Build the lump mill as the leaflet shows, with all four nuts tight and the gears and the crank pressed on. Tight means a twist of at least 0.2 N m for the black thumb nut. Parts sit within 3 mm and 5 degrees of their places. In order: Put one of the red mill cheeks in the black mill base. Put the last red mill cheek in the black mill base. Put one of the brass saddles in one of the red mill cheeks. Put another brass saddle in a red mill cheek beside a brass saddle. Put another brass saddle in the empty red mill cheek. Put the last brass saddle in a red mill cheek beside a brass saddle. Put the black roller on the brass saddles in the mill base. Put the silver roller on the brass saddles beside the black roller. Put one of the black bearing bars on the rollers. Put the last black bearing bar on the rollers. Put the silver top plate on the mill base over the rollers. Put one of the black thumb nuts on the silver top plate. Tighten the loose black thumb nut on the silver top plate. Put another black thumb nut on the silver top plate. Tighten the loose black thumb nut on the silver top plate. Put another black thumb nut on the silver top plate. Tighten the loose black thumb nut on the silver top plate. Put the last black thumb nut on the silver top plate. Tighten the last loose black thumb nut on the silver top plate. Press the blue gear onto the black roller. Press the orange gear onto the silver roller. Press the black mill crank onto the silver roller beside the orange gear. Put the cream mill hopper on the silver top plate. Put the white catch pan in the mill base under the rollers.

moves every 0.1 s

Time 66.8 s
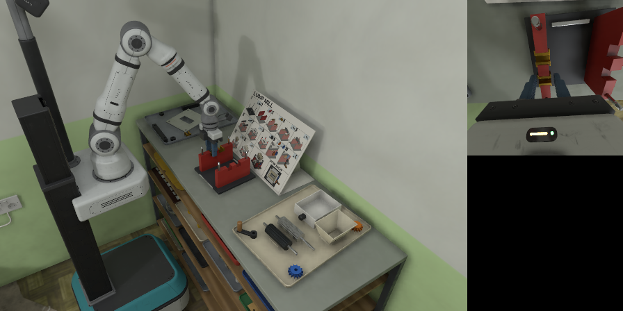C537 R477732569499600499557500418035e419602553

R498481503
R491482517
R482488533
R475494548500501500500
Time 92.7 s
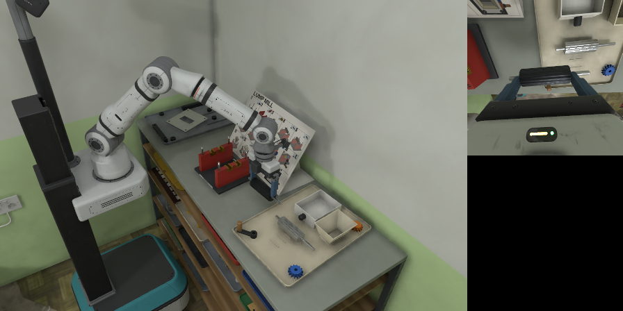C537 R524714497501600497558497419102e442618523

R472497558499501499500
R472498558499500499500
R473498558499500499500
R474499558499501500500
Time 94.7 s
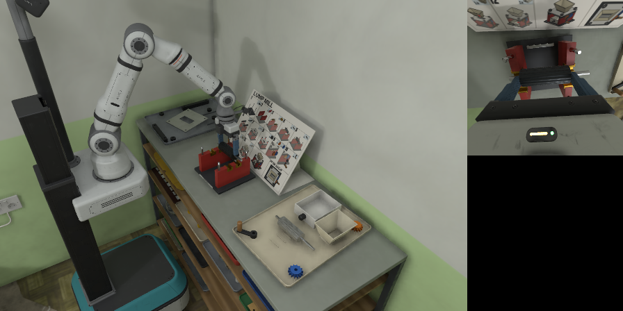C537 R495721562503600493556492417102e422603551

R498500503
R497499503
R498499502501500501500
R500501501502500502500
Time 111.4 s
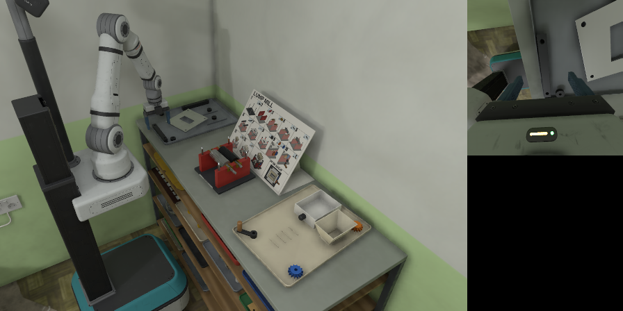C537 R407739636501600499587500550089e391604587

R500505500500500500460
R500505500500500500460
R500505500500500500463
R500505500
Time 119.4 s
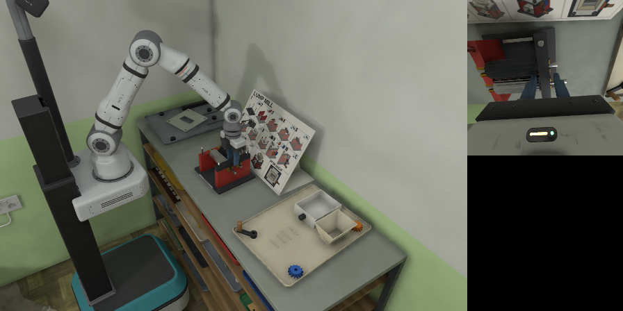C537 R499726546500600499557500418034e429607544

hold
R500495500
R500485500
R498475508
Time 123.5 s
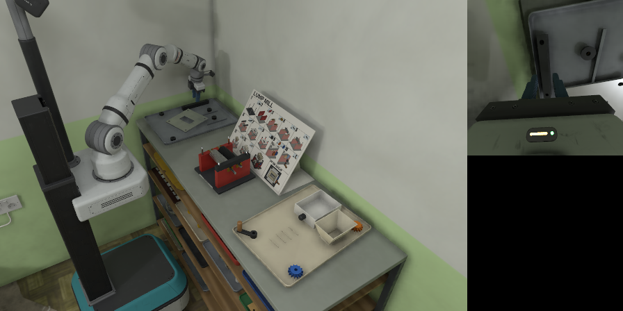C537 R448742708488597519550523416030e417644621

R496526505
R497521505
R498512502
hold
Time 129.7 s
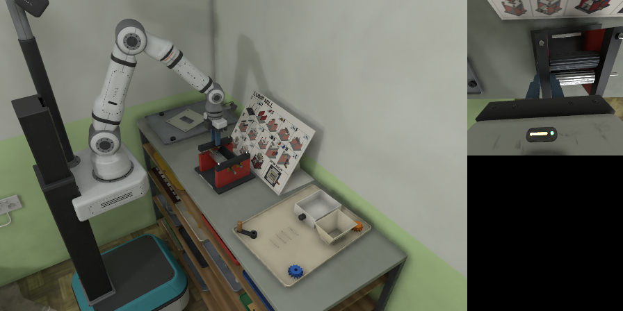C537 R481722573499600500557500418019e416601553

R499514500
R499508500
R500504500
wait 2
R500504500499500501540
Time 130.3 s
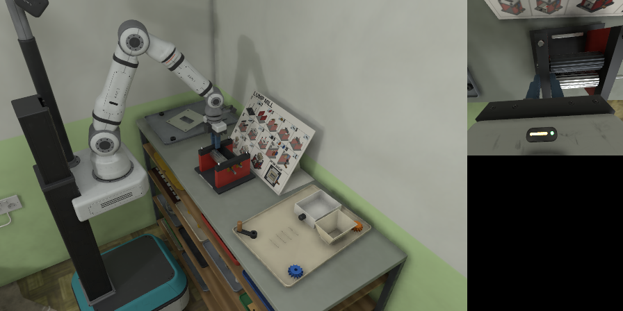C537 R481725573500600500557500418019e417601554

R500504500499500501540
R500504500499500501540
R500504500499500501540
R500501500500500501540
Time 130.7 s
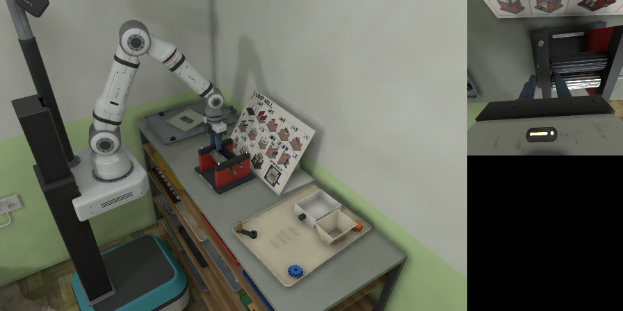C537 R481726573499600499557500418042e418602554

R500500499500500501538
R501500499500500500500
hold
hold
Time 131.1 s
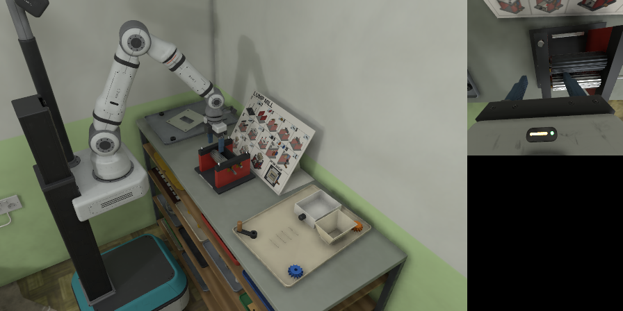C537 R481726573499600499557500418075e418602554

hold
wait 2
R500495500
R500485501
R497479510
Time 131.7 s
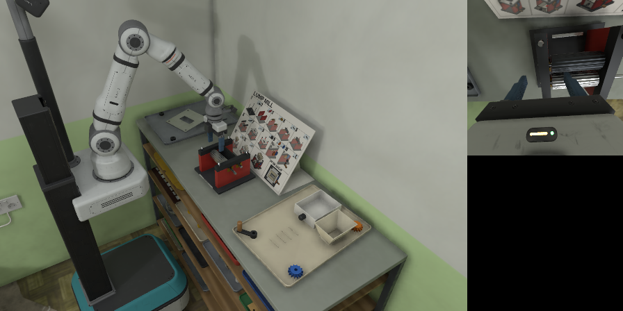C537 R481724573499600499557500418076e416601554

R491479525
R487483541500494500500
R483489552500483500500
R481495558501474500500
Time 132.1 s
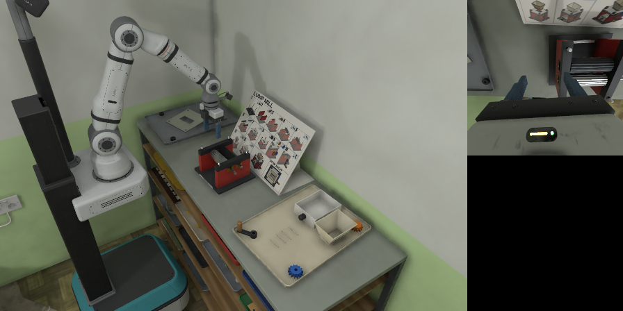C537 R476716588499600499565500424076e411599558

R480498561501468500500
R480499561501465499500
R481500559501462499500
R481500558502461499500
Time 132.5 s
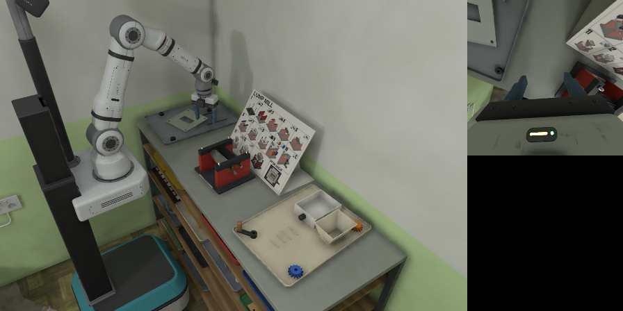C537 R468716613501600499593499464076e409601567

R482499557502461499500
R481500557501461499500
R481500557501461499500
R480502558501461498500
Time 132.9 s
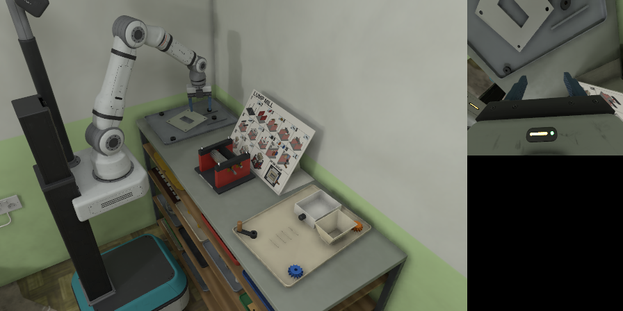C537 R460715637502600501598498519076e408604578

R479503560501462498500
R479508560500465498500
R481514558500469498500
R484521551500476499500
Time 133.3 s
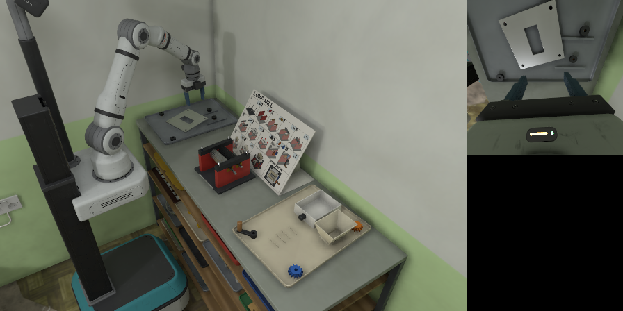C537 R451719661504600502576495565076e408611592

R486526541501486500500
R490532531501494500500
R493538522
R496538514
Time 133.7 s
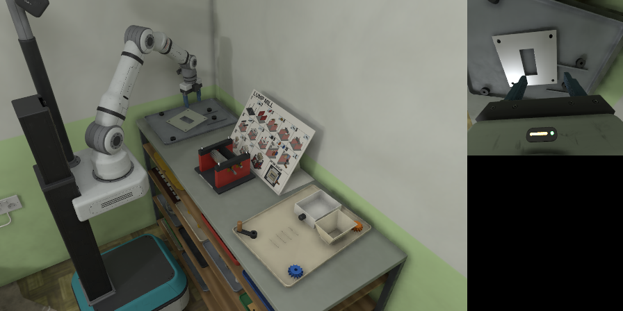C537 R447732675504600503567495574076e410621605

R498532507
R499520502
hold
R500501500
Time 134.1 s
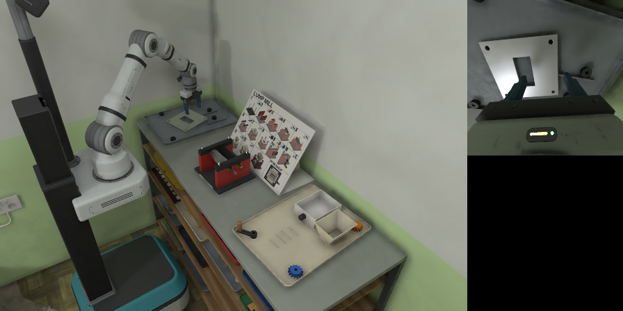C537 R446741677504600503567495574076e411626609

hold
hold
R500511501
R501520501
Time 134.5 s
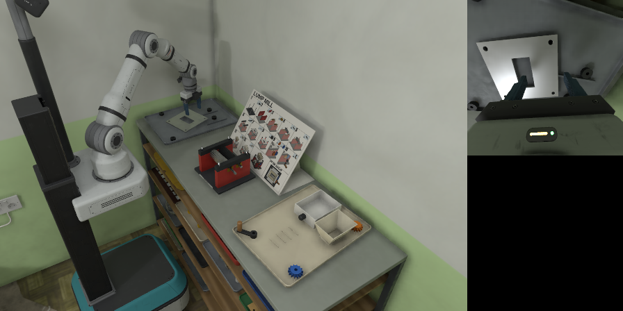C537 R446744678504600503567495574076e412627610

R501524501
R501519500
R500510500
R500503500
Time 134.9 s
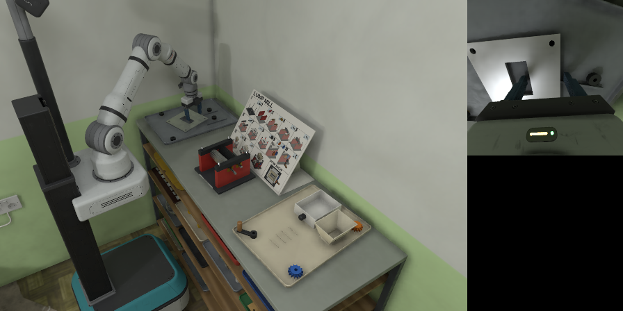C537 R447750678504600503567495574076e413631613

hold
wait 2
R500500500500500500460
R500500500500500500460
R500500500500500500460
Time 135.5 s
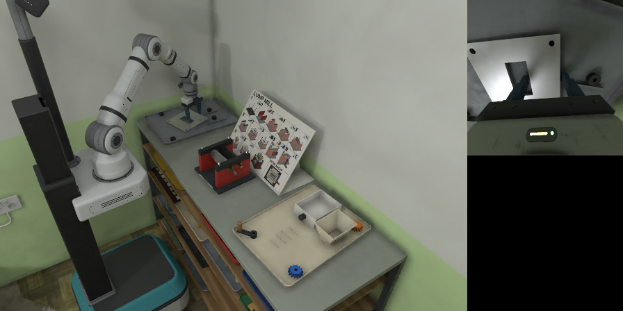C537 R447750678504600503567495574065e413631613

R500499500500500500460
R500499500500500500460
R500499500500500500490
R500498500500500500490
R500491500500500500490
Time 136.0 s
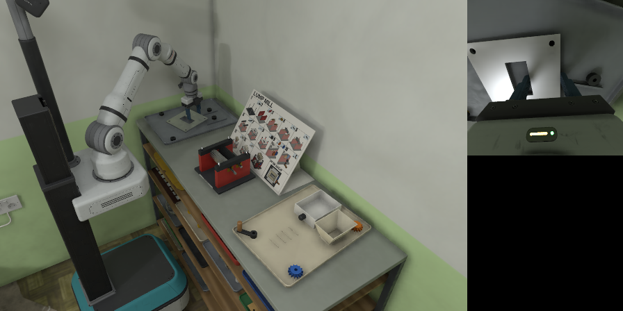C537 R447750678504600503567495574062e413631613

R499482500
R499472499
R499468499
R500471500
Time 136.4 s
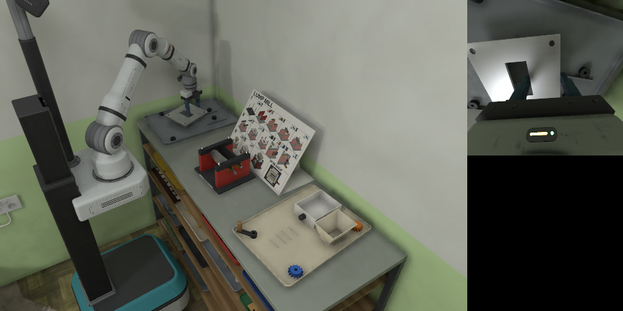C537 R447739678504600504567494574062e411626609

R500479500
R500488500
hold
hold
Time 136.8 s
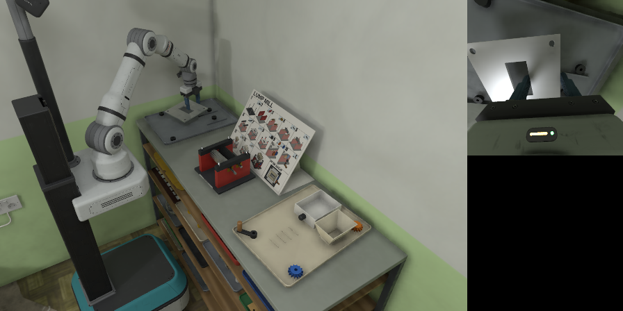C537 R447735678504600504567494574062e410624607

hold
R500487499
R501474496
R506461487
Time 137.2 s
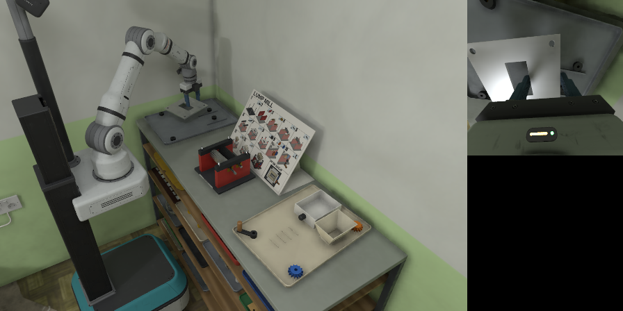C537 R447728677504600504567494574062e409621605

R511457476
R517460464499501501500
R522469454499502501500
R525480448499503501500
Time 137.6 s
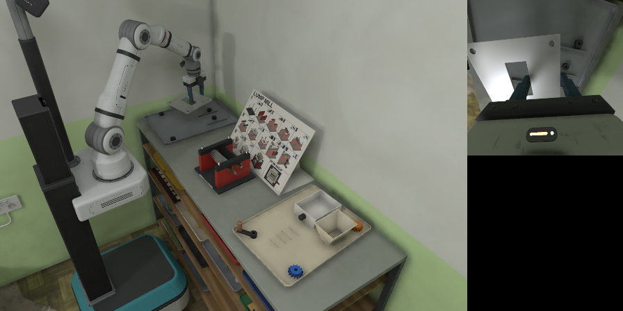C537 R455714661504600504568495573062e409611592

R527488446499503501500
R527494445498504501500
R527498444498504501500
R526499444499505501500
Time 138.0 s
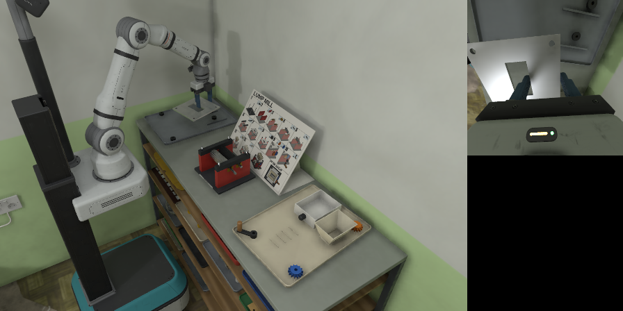C537 R466712638503600502572496569062e410606580

R526499443499505501500
R527499443498505501500
R527500443498505501500
R527500444498505501500
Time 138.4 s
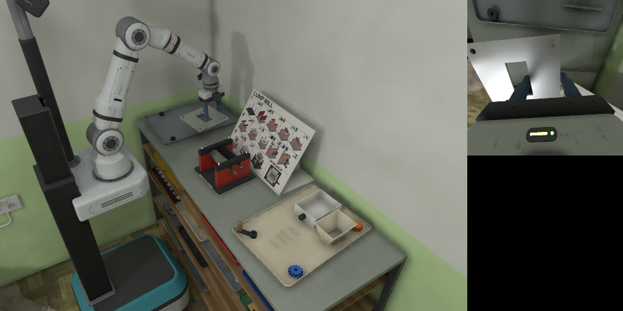C537 R477712614502600501577498564062e413603569

R527499443498504501500
R527499443498504501500
R527500443499504501500
R527501444499504501500
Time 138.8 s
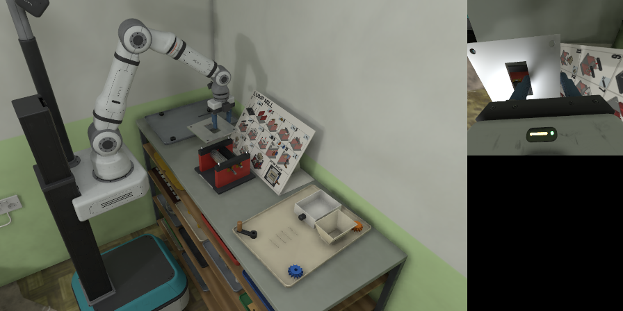C537 R488712591501600500580499559062e416602560

R527502445499504501500
R525503449
R522505455
R516507466499501500500
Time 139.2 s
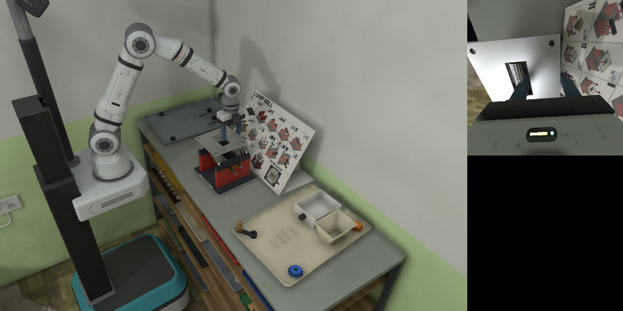C537 R498714571501600500582499557062e422603553

R511508477
R505506488
R502501496
hold
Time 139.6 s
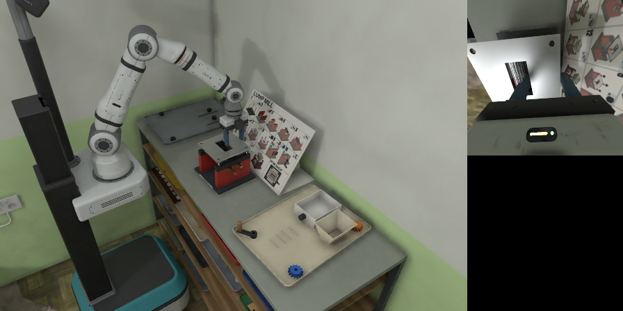C537 R500716566501600500582499557062e425605551

hold
R500503500499500501500
R500506500
R500507500
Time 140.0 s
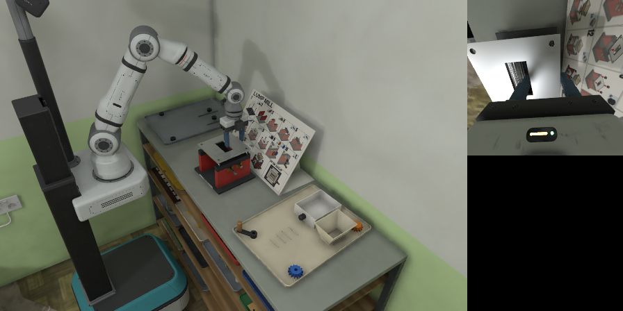C537 R500718566500600499582500557062e426605552

R500506500
R499506500
R499507500
R499508500
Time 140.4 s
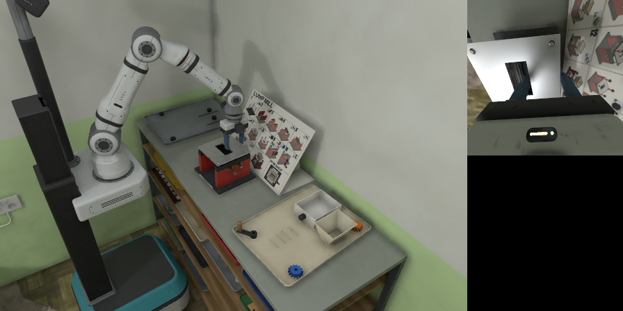C537 R500721566500600499583500557062e427606552

R500508500
R500506500
hold
hold
R500502500
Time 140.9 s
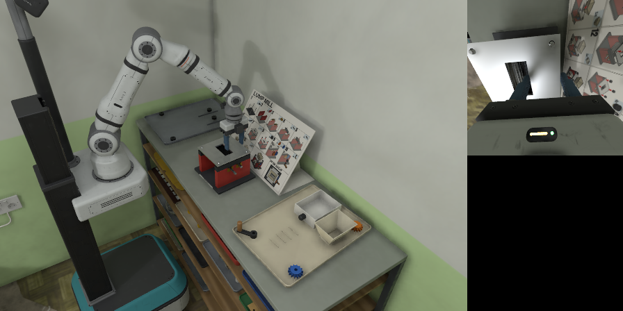C537 R500721566500600499583500557062e428607552

R500499500
hold
R500498500
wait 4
R499498499
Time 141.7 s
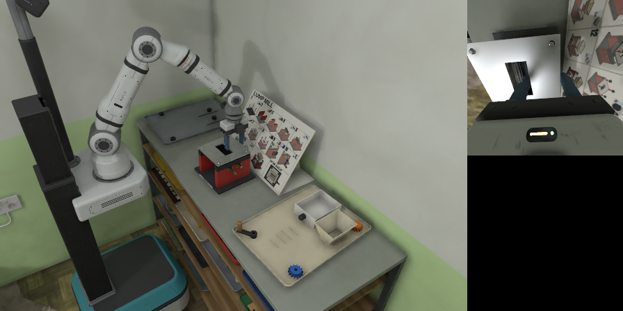C537 R500721566500600499582500557062e428606552

hold
hold
hold
R500501500
R500502500
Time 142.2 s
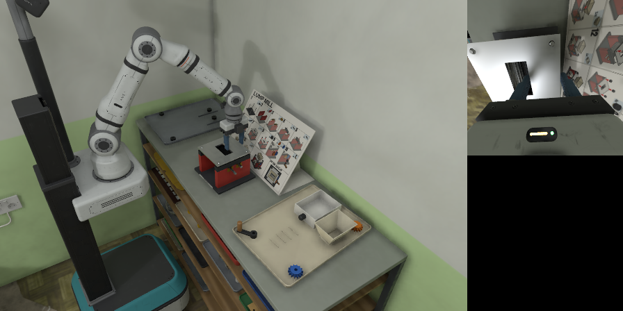C537 R500721566500600499582500557062e428606552

R500504500
R500504500
hold
R499500499
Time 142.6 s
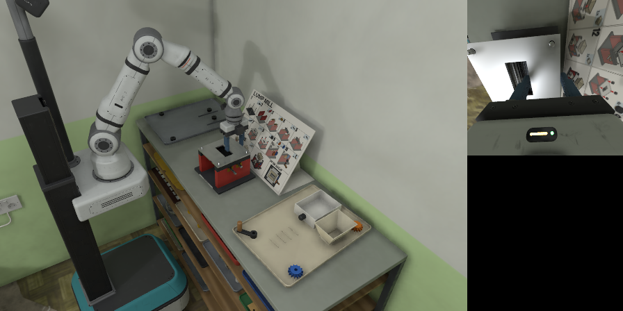C537 R500723566500600499582500557062e429607552

hold
hold
R500501500500500500514
R500501500500500500510
